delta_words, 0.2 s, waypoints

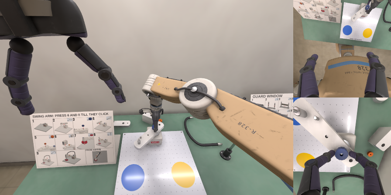R 48 520 434, 0 100 0, -4 0 100, 36, tips 0 -27 146, 0 25 146. L -121 115 150, 0 100 0, 98 0 22, 126, tips 0 75 146, 0 -74 147. Base. Camera 661, 0 58 81, 100 0 0

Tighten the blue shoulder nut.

R right 1 ccw 26 open 12t500494500i500506501 L right 1
